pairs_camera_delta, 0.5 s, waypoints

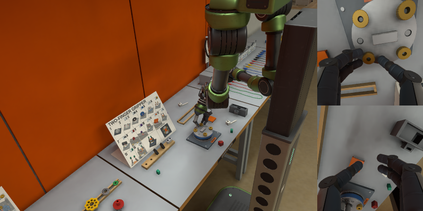R 426 -30 1694, 10 83 56, 98 1 -19, 27, tips 0 -23 146, 12 21 146, -12 22 146. L 273 116 1583, 10 83 55, -81 39 -44, 27, tips 0 23 145, 12 -22 147, -12 -21 147. Base. Camera 1883, -10 -82 -56

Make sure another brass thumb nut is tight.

R: position x=+0 y=+0 z=+0 grip=-1 thumb thumb_x=+0 thumb_y=+1 thumb_z=+0 index index_x=+0 index_y=+0 index_z=+0 middle middle_x=+0 middle_y=+0 middle_z=+0 | L: position x=+0 y=+3 z=+2 rotation rx=+0.1 ry=+0.1 rz=+0.0 grip=-1 thumb thumb_x=+0 thumb_y=+0 thumb_z=+0 index index_x=+0 index_y=+0 index_z=+0 middle middle_x=+0 middle_y=+0 middle_z=+0
